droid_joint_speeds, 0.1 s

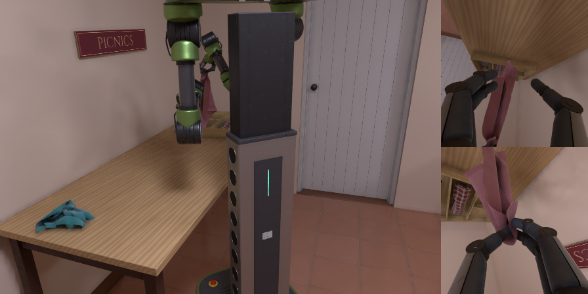R joints -27 30 115 -45 -114 -75, 638 -40 487, 69 22 -69, -4 96 26, 0, tips 0 -8 144, 12 3 147, -12 2 148. L joints -23 -15 132 -37 -71 -82, 501 99 306, 63 -36 -68, 49 87 -1, 54, tips 0 36 145, 12 -35 147, -12 -35 147. Torso joints 788. Base. Camera -1192 591 726, 88 -34 -34, -38 -93 -3

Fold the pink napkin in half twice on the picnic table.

[0.03, -0.18, 0.17, 0.30, 0.03, 0.84, 1.00, 0.000, 0.000, 0.000, 0.000, 0.000, 0.000, 0.000, 0.000, 0.000, -0.01, 0.00, 0.01, 0.00, -0.01, 0.00, 0.56, 0.000, 0.000, 0.000, 0.000, 0.000, 0.000, 0.000, 0.000, 0.000, 0.000, 0.000, 0.000, 0.00]
